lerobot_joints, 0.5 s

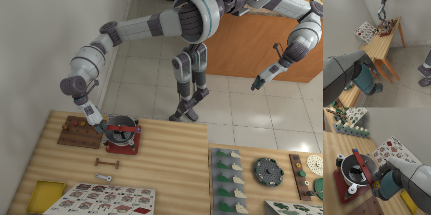R joints -50 27 82 104 92 -72 -43, 42 -813 188, 0 -1 -100, 99 -15 0, 20, tips 21 37 153, 33 79 154, 9 77 154. L joints 76 52 -75 133 85 -60 -15, 414 23 226, -2 -2 -100, 2 100 -2, 23, tips 21 -28 153, 22 -88 154, 9 -54 93. Torso joints 545. Base. Camera 552 -855 1113, -36 34 -87, 64 77 3
{"right_j1.pos": -50.3, "right_j2.pos": 27.2, "right_j3.pos": 81.9, "right_j4.pos": 103.9, "right_j5.pos": 91.6, "right_j6.pos": -71.8, "right_j7.pos": -42.5, "right_grip.pos": 17, "right_thumb_x.pos": 21.0, "right_thumb_y.pos": 36.8, "right_thumb_z.pos": 153.0, "right_index_x.pos": 33.4, "right_index_y.pos": 78.7, "right_index_z.pos": 153.9, "right_middle_x.pos": 8.7, "right_middle_y.pos": 76.7, "right_middle_z.pos": 154.3, "left_j1.pos": 76.4, "left_j2.pos": 51.8, "left_j3.pos": -75.0, "left_j4.pos": 132.9, "left_j5.pos": 85.0, "left_j6.pos": -59.6, "left_j7.pos": -14.9, "left_grip.pos": 19, "left_thumb_x.pos": 21.5, "left_thumb_y.pos": -27.9, "left_thumb_z.pos": 153.0, "left_index_x.pos": 22.1, "left_index_y.pos": -88.5, "left_index_z.pos": 154.2, "left_middle_x.pos": 8.6, "left_middle_y.pos": -54.3, "left_middle_z.pos": 92.9, "t1.pos": 545.1, "forward.pos": 0.0, "left.pos": 0.0, "turn_left.pos": 0.0}

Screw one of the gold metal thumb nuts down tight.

{"right_j1.pos": -45.7, "right_j2.pos": 21.3, "right_j3.pos": 80.6, "right_j4.pos": 117.4, "right_j5.pos": 57.7, "right_j6.pos": -69.4, "right_j7.pos": 10.9, "right_grip.pos": 2, "right_thumb_x.pos": 22.8, "right_thumb_y.pos": 50.5, "right_thumb_z.pos": 149.0, "right_index_x.pos": 32.5, "right_index_y.pos": 74.0, "right_index_z.pos": 152.8, "right_middle_x.pos": 8.7, "right_middle_y.pos": 70.4, "right_middle_z.pos": 151.3, "left_j1.pos": 76.5, "left_j2.pos": 51.6, "left_j3.pos": -75.1, "left_j4.pos": 132.8, "left_j5.pos": 85.0, "left_j6.pos": -59.7, "left_j7.pos": -14.8, "left_grip.pos": 20, "left_thumb_x.pos": 21.3, "left_thumb_y.pos": -27.6, "left_thumb_z.pos": 153.1, "left_index_x.pos": 21.8, "left_index_y.pos": -88.5, "left_index_z.pos": 154.2, "left_middle_x.pos": 8.5, "left_middle_y.pos": -54.2, "left_middle_z.pos": 92.6, "t1.pos": 544.9, "forward.pos": 0.0, "left.pos": 0.0, "turn_left.pos": 0.0}
